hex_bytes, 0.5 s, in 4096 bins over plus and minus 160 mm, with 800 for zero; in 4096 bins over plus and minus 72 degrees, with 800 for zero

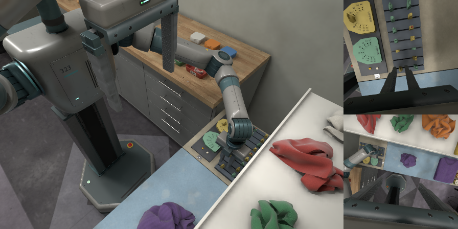R -52 264 293, 0 100 0, -65 0 -76, 128. L 238 854 423, 0 100 0, 71 1 -71, 28. Base. Camera 914, 0 77 63, 100 0 0

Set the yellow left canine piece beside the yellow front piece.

8008008008008008000008087FA8F6800800800C7F800800800
